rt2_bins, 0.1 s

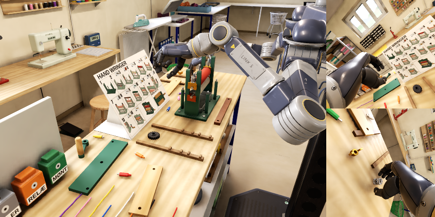R 616 -451 26, 10 -33 -94, 96 29 0, 40, tips 15 19 124, 21 74 125, 4 75 126, -13 75 122, -27 77 110. L 490 355 314, 43 0 -90, -90 1 -43, 24, tips 15 -27 124, 23 -66 125, 6 -67 125, -10 -40 66, -21 -39 60. Base. Camera 158 1096 600, 37 -81 -47, -91 -41 0

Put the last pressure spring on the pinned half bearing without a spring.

0 128 128 128 128 128 128 162 128 131 128 128 126 128 128 124 127 128 124 128 128 127 128 128 128 128 128 128 128 189 128 128 128 128 128 128 128 128 128 128 128 128 128 128 128 128 128 128
